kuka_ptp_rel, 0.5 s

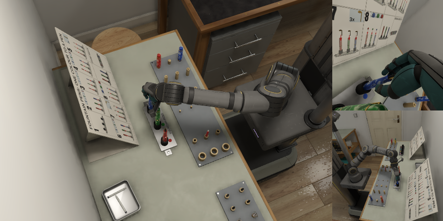R joints -44 53 -82 72 25 70 51, 562 -93 964, 0 0 -100, 26 -96 0, 22, tips 13 22 104, 17 56 106, 4 56 105. Torso joints 434. Base. Camera 776 476 2148, -19 -39 -90, -92 38 3

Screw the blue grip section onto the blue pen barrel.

PTP_REL {A1 11.19, A2 -25.17, A3 21.69, A4 11.90, A5 5.20, A6 -19.28, A7 -56.21}
GRIP(21.7)
